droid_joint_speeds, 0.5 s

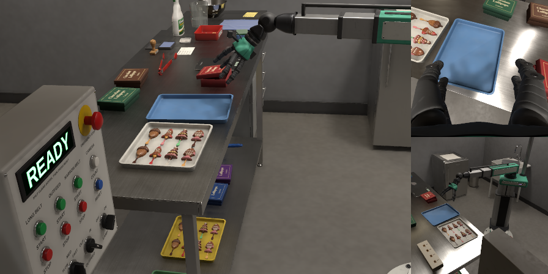R joints 54 97 136 22 -49 52, 624 -663 147, 62 -36 -70, -43 -90 8, 126, tips 18 -74 147, 18 74 147, -18 74 147, -18 -74 147. Torso joints 889. Camera 1663 886 798, -47 -76 -45, -84 54 -6

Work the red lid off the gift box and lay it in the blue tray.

[0.28, 0.067, 0.065, 0.19, 0.00, 0.10, 0.00, 0.000, 0.000, 0.000, 0.000, 0.000, 0.000, 0.000, 0.000, 0.000, 0.000, 0.000, 0.000, 0.000]
